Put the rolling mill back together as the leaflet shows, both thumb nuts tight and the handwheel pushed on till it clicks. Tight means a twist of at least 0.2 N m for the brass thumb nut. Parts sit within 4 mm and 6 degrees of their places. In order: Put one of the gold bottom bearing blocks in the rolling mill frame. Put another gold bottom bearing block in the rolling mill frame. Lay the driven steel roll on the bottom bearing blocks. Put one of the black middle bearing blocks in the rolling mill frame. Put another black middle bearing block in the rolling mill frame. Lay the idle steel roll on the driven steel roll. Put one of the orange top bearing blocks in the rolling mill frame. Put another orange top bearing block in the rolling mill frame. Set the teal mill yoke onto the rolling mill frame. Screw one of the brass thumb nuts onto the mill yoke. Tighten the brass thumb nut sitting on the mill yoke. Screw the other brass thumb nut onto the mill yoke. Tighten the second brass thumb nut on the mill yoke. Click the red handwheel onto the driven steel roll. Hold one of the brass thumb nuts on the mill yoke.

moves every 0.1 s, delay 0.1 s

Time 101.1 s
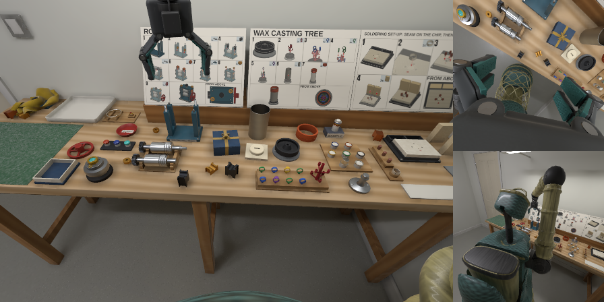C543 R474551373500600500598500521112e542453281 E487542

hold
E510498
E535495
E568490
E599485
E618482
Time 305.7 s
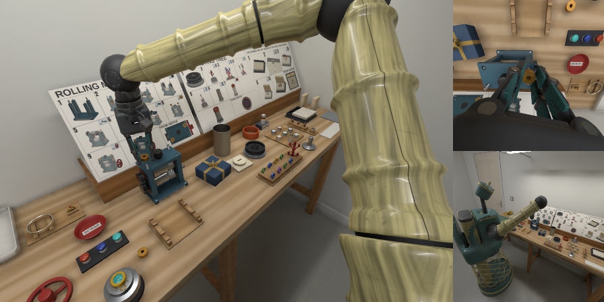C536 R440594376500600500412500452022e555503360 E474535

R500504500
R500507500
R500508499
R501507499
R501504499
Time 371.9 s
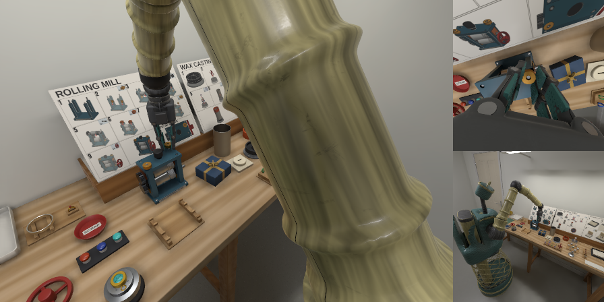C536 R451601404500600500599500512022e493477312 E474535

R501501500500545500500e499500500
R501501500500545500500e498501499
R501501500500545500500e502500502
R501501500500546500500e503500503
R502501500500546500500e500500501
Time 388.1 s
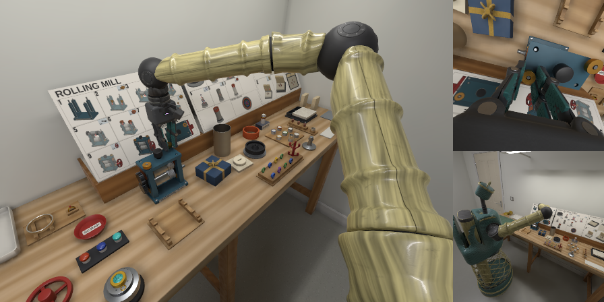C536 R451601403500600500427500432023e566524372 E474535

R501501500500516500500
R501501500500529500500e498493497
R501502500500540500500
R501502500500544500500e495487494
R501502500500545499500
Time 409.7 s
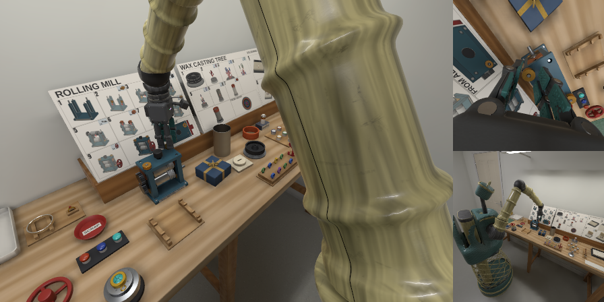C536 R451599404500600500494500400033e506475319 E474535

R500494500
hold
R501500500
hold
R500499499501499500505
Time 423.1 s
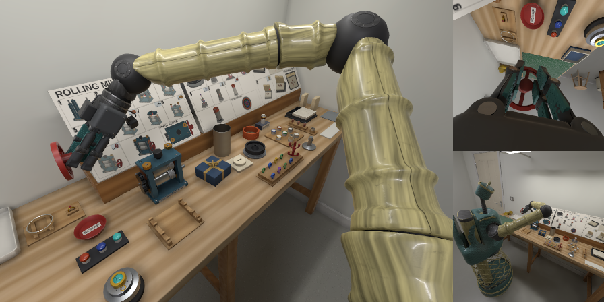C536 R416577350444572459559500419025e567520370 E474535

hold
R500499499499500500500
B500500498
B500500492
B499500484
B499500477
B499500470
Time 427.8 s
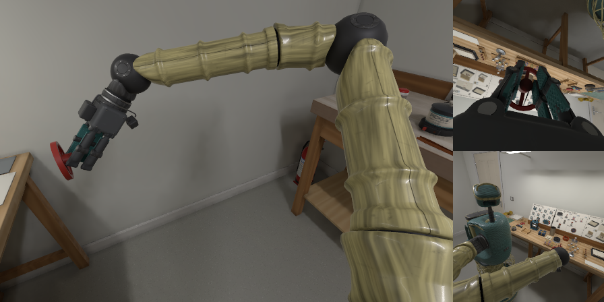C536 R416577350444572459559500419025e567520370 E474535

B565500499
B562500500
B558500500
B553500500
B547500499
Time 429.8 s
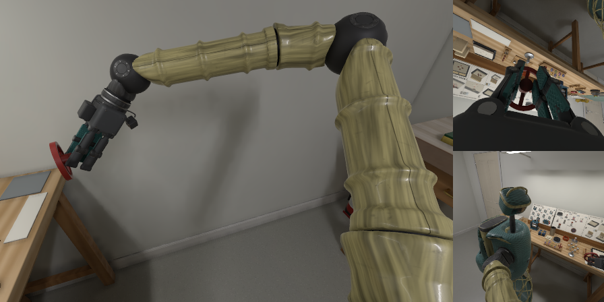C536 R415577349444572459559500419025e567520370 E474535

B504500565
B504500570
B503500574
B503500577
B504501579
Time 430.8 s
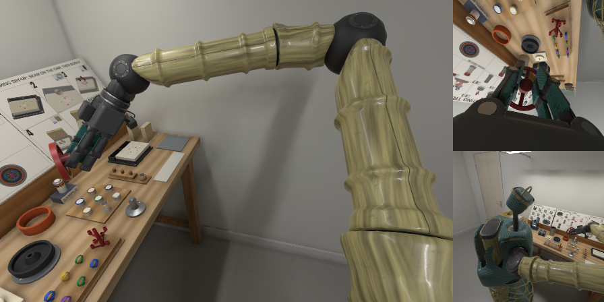C536 R415577349444572459559500419025e566520370 E474535

B504500580
B504500578
B504500576
B504500573
B503500569
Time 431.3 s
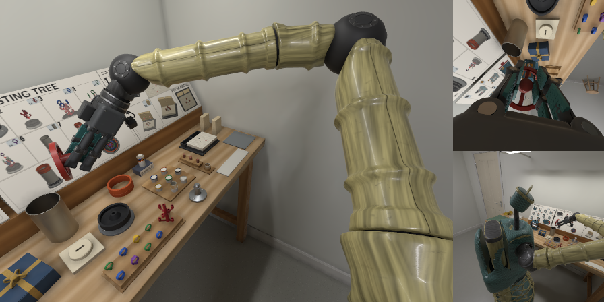C536 R415577349444572459559500419025e567520370 E474535

B503500564
R501498499 B503500561
B503500556
B503500549
R501499500 B502500543
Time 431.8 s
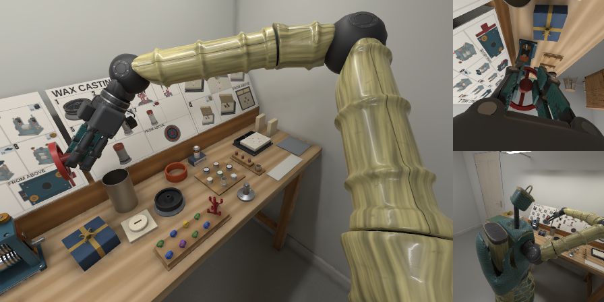C536 R415577349444572459559500419025e567520370 E474535

B502500536
B502500530
B501500523
R501499500 B500500516
R502498500 B500500509
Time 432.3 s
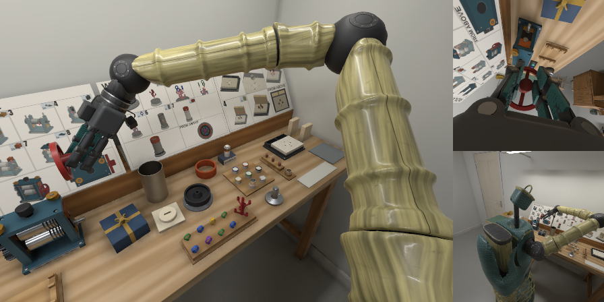C536 R415577349444572459559500419025e567520370 E474535

hold
hold
hold
hold
R499502501
R498507503
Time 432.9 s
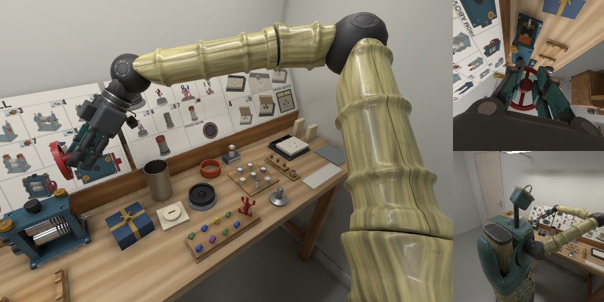C536 R416577350444572459559500419025e567520370 E474535

R496517506500499499500
R494526510501499497500
R492533512501499497500e483512508
R492536511501499498500e483516509
R493536508501499498500e485515508
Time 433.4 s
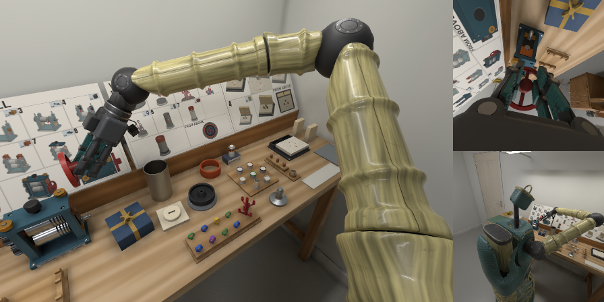C536 R413588354447574459560498420025e562524373 E474535

R495533505e488514507
R496531502e491514507
R498531502e493516507
R499529503e495514506
R499525502e495513505
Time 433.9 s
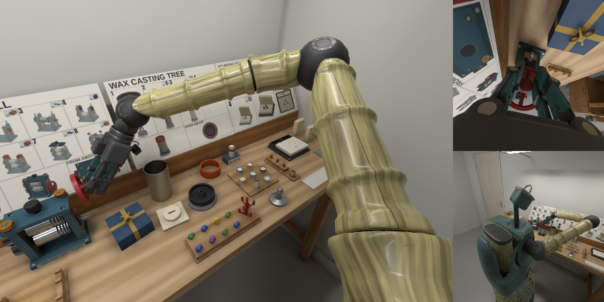C536 R410608357449576459561498421025e555532377 E474535

R499515501
R500507501
R501502500
hold
R500499500
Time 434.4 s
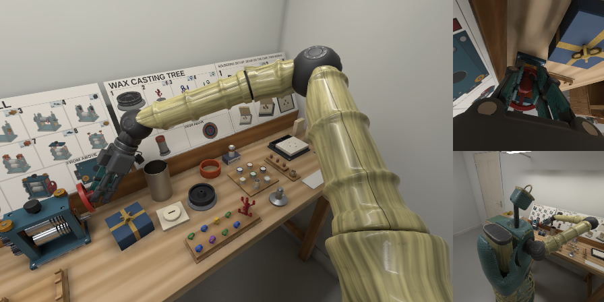C536 R410616358449576459561498421025e554536378 E474535

hold
hold
R500500500
R500503500
R499508500
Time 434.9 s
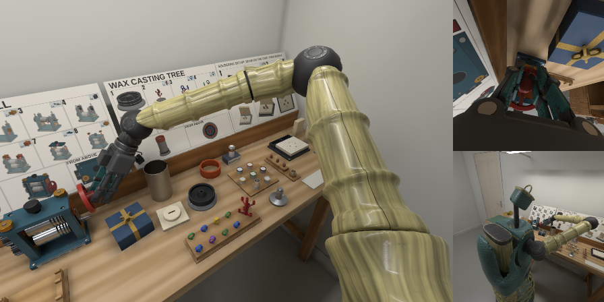C536 R410616358449576459561498421025e554536378 E474535

R498512500500500501500
R499516499
R500518499e498512504
R499517500500500501500e498513504
R499515501e497510503
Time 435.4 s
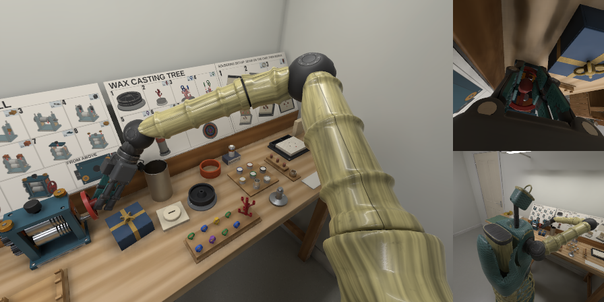C536 R409625358449575459561498421025e552540380 E474535

R500512499500499501500e499510503
R500510499e500509503
R499506500500500501500
R499503500
hold
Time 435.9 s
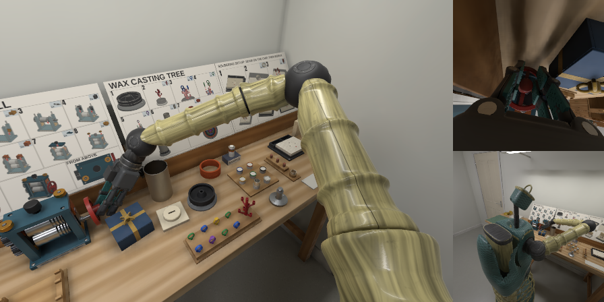C536 R409630358448575459562499421025e551544381 E474535

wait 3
R501499499
R502499499499500501500
R502500498
R503500497499500501500
R503499496498499501500
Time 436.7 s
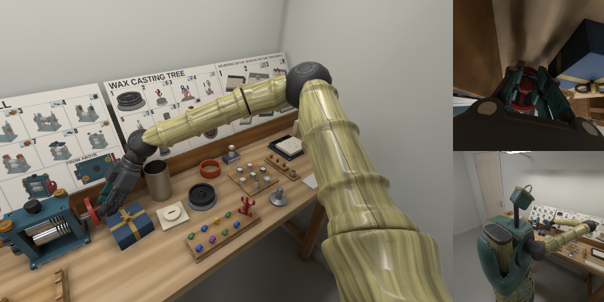C536 R409631357447574458562499421025e552545381 E474535

R503499496
R502500497499500501500
R501500498
R501499498
R501499499
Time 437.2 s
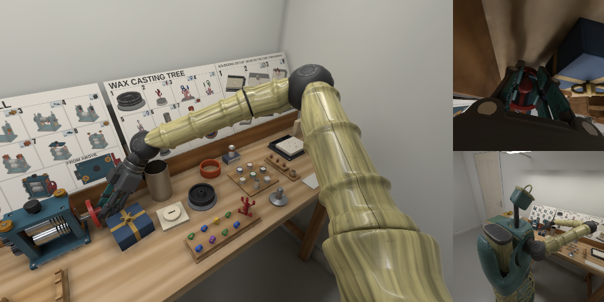C536 R411631356447573457562499422025e554547382 E474535

hold
hold
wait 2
R499499499500500501500
hold
R498500499
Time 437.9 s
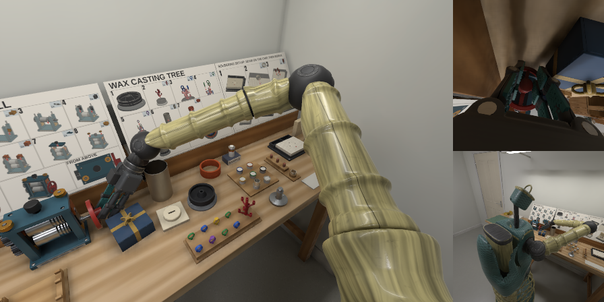C536 R411631355446572457562499422025e554547381 E474535

R498500498500501501500
R498499498
hold
R499498499
R500499499
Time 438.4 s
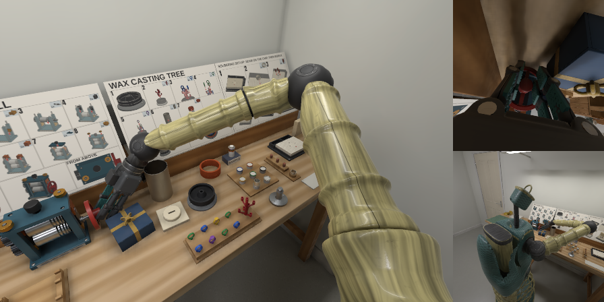C536 R410631355445572457561500421025e554546381 E474535

R500499499
hold
hold
R499499499499502500500
R499499498
R498500497500502500500
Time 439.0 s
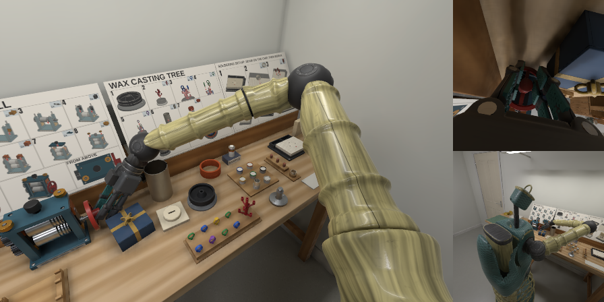C536 R410631354445572457560499420025e553546381 E474535

R497500497500502500500
R497500497500502500500
R498500498
R497500498e499504501
R496500498e496501500
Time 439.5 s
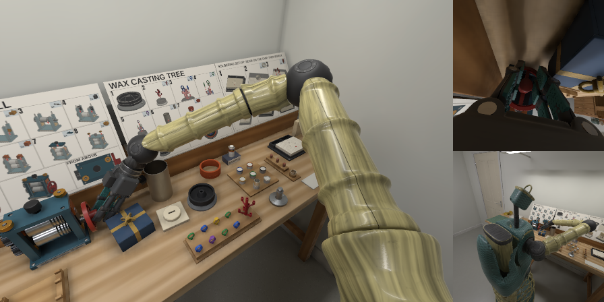C536 R409631353444572459558499418025e552544381 E474535

R497500497500501500500e496498499
R497500497
hold
hold
hold
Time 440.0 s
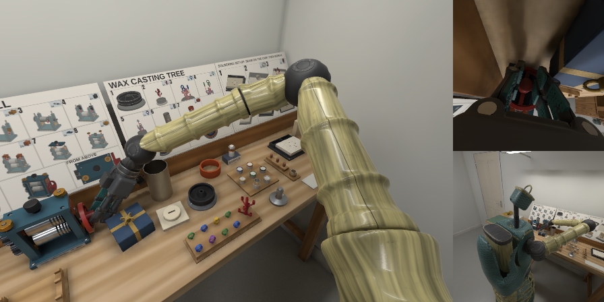C536 R407631352443572460557499418025e551543381 E474535

R498500499
R497500498
R497500498
R497501498
R496501498
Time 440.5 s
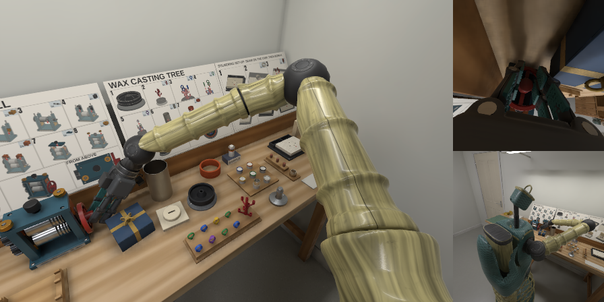C536 R407631352443572460557499418025e550543381 E474535

R496501498
hold
R496501498
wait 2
R495501498
R494501497
R493502496
R493502495
hold
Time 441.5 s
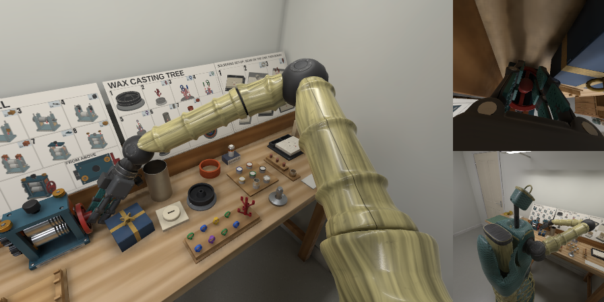C536 R406631351444572459558499418026e549543380 E474535

R494501496
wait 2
R493502495
R492502494
R490502493
R489502492
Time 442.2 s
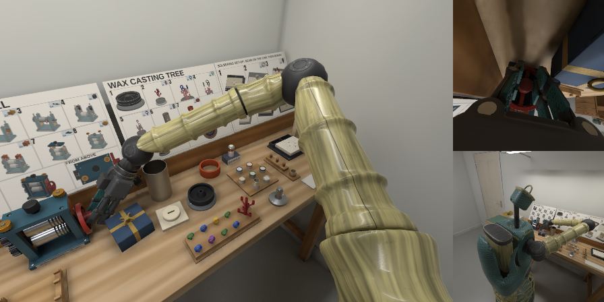C536 R405631351443572459557499418025e548543380 E474535

hold
R489502492
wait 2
R491501494
R494501496
R496500498
R498499499
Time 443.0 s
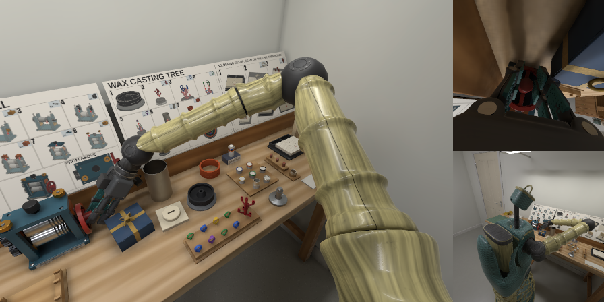C536 R406631351444572459557499418025e548543380 E474535

R501499501e503503501
R502499502
R504499503
R505499504
R504499503
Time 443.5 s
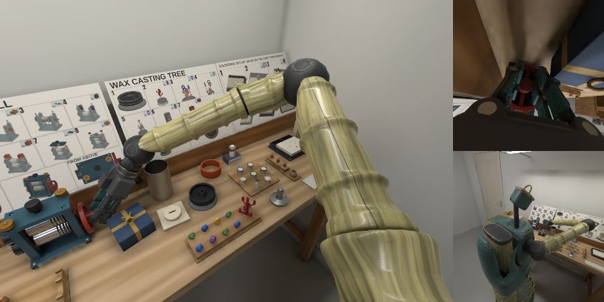C536 R407631352444572460557499418025e550543381 E474535

R502498502
hold
hold
R501499501
R502499501
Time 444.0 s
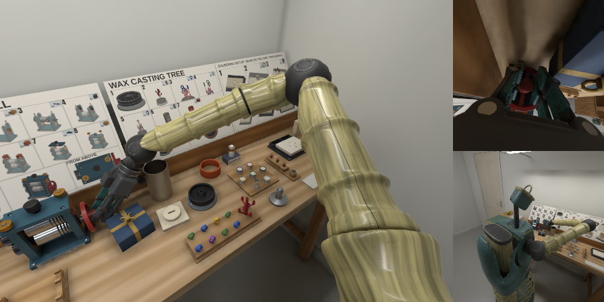C536 R408631353444572460557499418025e551543381 E474535

R504499502
R504499503
R504498503
R503499502
hold
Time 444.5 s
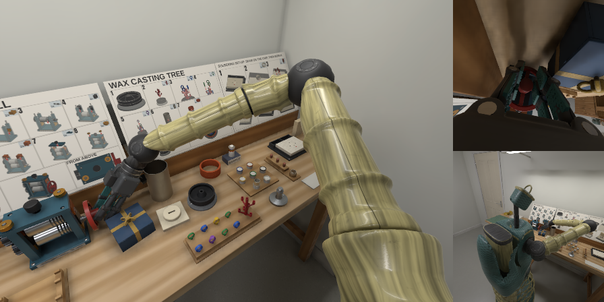C536 R410631354444572460557499418025e553543381 E474535

hold
R499499499
R497499498
R496499497
R496499497
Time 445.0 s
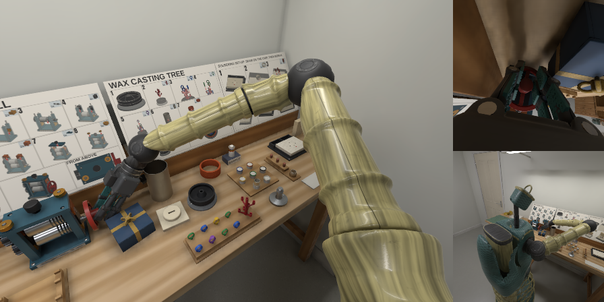C536 R409631353444572460557499418025e553543381 E474535

R496499496
R495499496
R496499497
R498499498
R499499498
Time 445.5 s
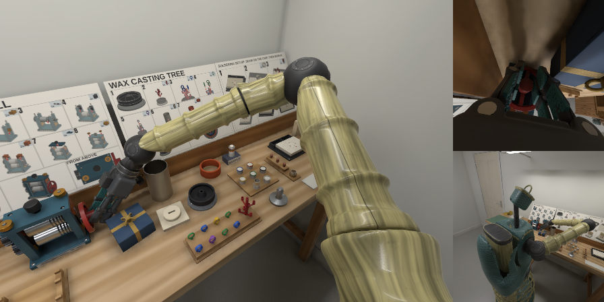C536 R407631352444572460557499418025e550542380 E474535

hold
hold
R498499498e500504501
R496499497
R495499497
R495499497
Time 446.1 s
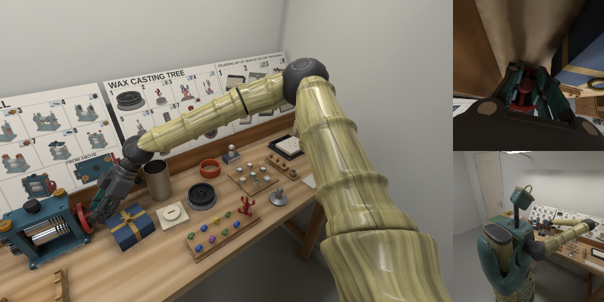C536 R406631351444572460557499418025e549543380 E474535

R495499496
R493500494
R491500493
R490500492
R489500492
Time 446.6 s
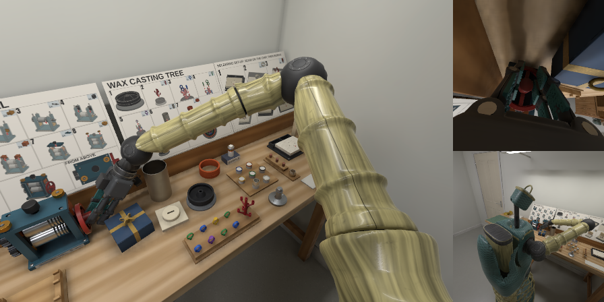C536 R405631351444572460557499418025e547542380 E474535

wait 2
R491500493
R493500494
R495499496
R497499498
R498499499
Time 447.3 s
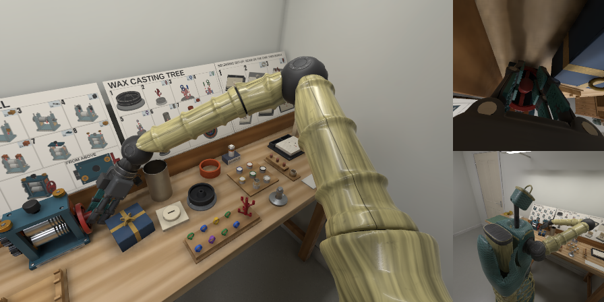C536 R406631351444572460557499418025e548542380 E474535

R500499500
R500499500
hold
R501498501
hold
hold
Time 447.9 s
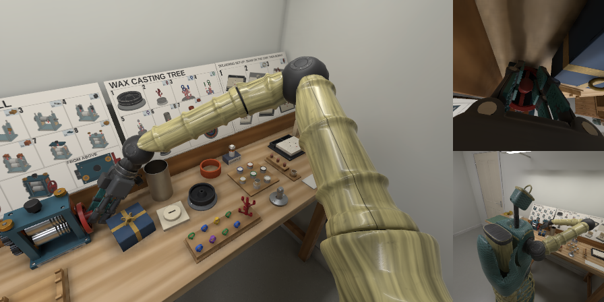C536 R406631351444572460557499418025e549542380 E474535

hold
hold
hold
R502498502
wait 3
R500499500499501500515
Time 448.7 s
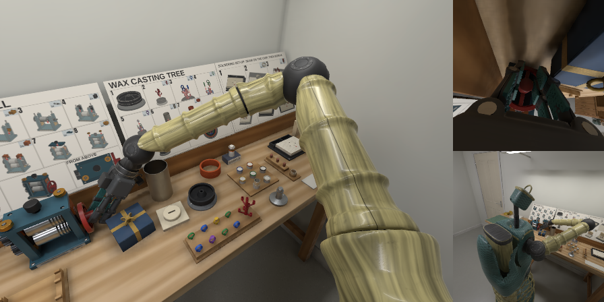C536 R407631352444572460557499418025e549542380 E474535

R500499500499501500505e504505502
R500499500500500501500e504506502
Re501501500
hold
R501499501
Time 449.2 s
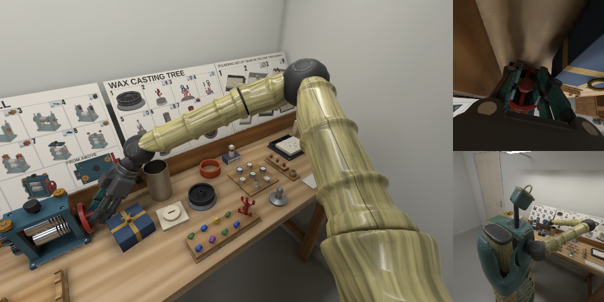C536 R407631352443572460557499418031e550543381 E474535

R502497502
R504494503
R505490504500500500503
R504482504
R503476502500500499505e508490497
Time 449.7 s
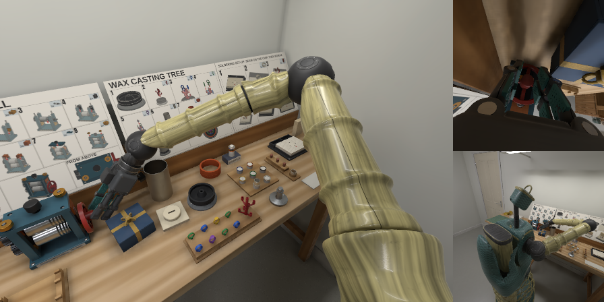C536 R408627353443572460557499418033e552542380 E474535

R502472500502499498500
R501472500503498498500
R500481500502498498500
hold
hold
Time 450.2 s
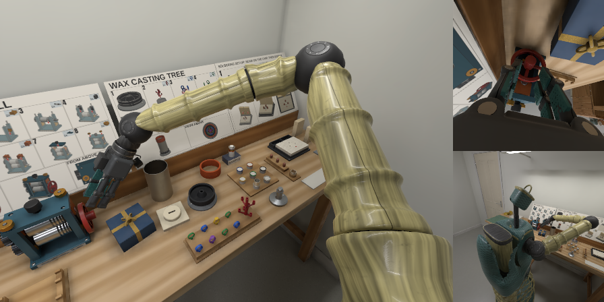C536 R409615354446575461559500419036e554534378 E474535

hold
R499496498501499500500
R499490498502498498500
R498479497504497496500e493481492
R496467494507495494500e488471487
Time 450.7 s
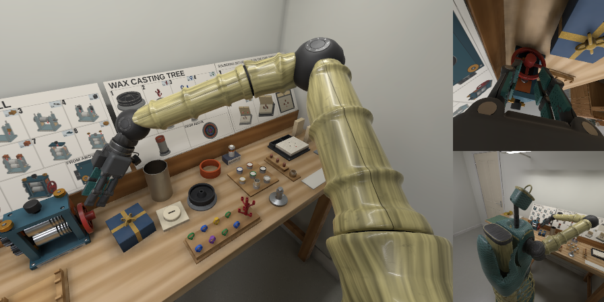C536 R409612354449576461561500420036e553532376 E474535

R492462489509492492500e479463483
R488462486511491491500e471460479
R484468483511491491500
R481474479511491490500
R477479477512491490500
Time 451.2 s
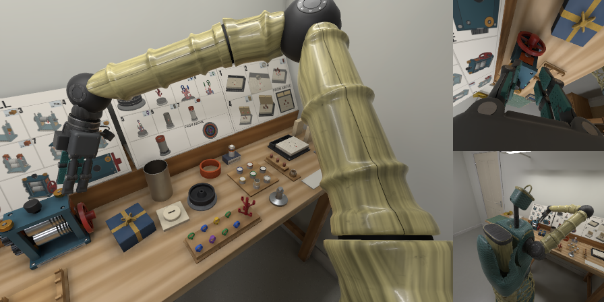C536 R403593347466589470572504431036e541513367 E474535

R474485475512491490500e451473472
R472492473512490491500e449481473
R469498472511490491500e445483469
R467504472511491491500e442487467
R467508472511492491500e444492467
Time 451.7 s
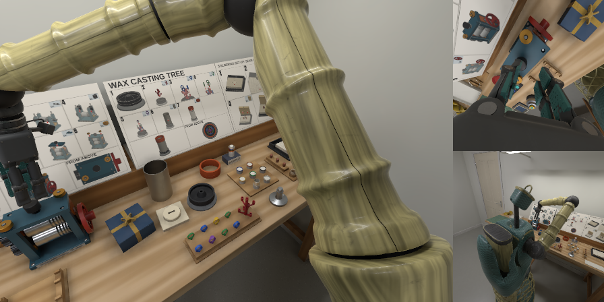C536 R388588332488598486584503446036e513499351 E474535

R474515477510493492500e452498471
R481520483508494494500e462502478
R489516490505496497500
R495509495502498499500
R499504498
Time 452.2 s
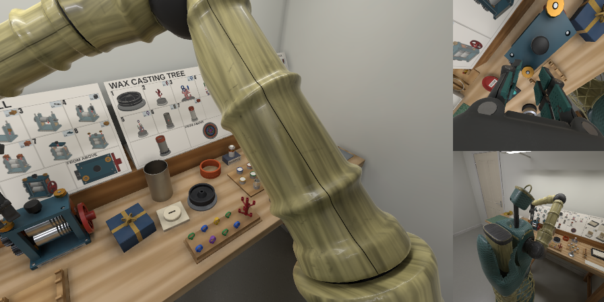C536 R377596323500600500590500456036e490498338 E474535

R500501500
hold
hold
R500502501
R500505502500500500497
R501509502
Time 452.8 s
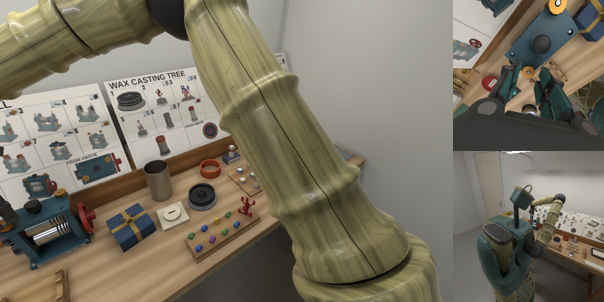C536 R377597323500600500590500456036e489499338 E474535

R501512501
R500511500
R500507500
R500503500
hold
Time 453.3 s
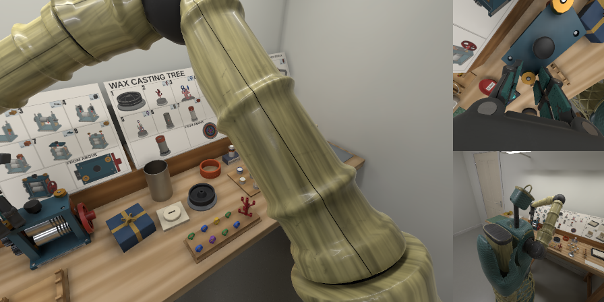C536 R377602324500600500590500456033e488500338 E474535

R499500499500500500479e500503502
hold
hold
hold
hold
